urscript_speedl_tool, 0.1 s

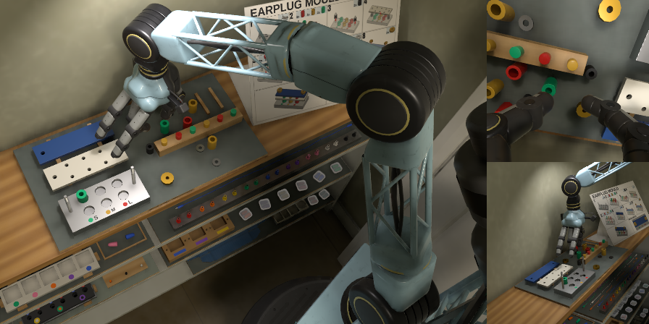R -80 1017 689, 0 100 -1, -75 0 -66, 32, tips 0 -29 176, 30 125 157, 0 26 178, -30 124 157. Camera 1108, 11 86 50, 99 -12 0

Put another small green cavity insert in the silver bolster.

speedl(in_tool([-0.010, -0.072, 0.043, 0.00, 0.00, -0.08]), a=5)
rq_move(201)
set_thumb([0.000, 0.000, 0.000])
set_index([0.000, 0.000, 0.000])
set_middle([0.000, 0.000, 0.000])
set_ring([0.000, 0.000, 0.000])
